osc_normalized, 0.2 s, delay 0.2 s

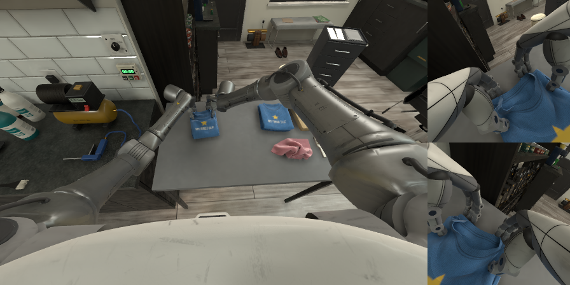R 779 -15 22, -17 19 -97, 96 25 -12, 56, tips 13 14 134, 25 87 136, 7 86 135, -12 87 131. L 764 88 24, -16 -22 -96, -99 7 15, 55, tips 13 -15 134, 25 -87 135, 7 -87 136, -11 -87 131. Base. Camera 127 -3 681, 54 -3 -84, -5 -100 0

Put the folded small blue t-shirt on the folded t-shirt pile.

[-0.014, -0.003, -0.002, -0.012, 0.024, -0.003, 0.16, 0.000, 0.000, 0.000, 0.000, -0.020, 0.000, 0.000, -0.010, 0.000, 0.000, -0.010, 0.000, -0.014, -0.002, -0.004, 0.002, 0.018, 0.000, 0.18, 0.000, -0.009, 0.000, 0.000, 0.016, 0.000, 0.000, 0.017, 0.000, 0.000, 0.016, 0.000, 0.000, 0.000, 0.000]
